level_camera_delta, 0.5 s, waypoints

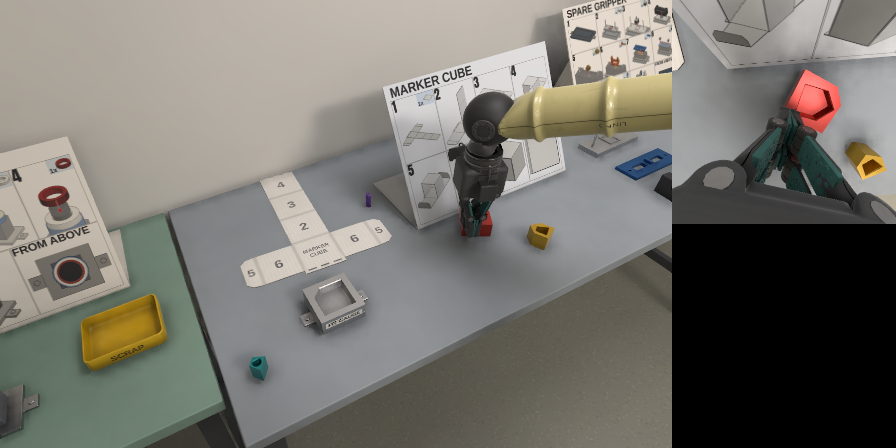R 229 606 666, 0 100 1, 100 0 9, 0. Camera 656, -4 66 75, 100 6 0

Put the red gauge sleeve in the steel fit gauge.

R508478514499507500543
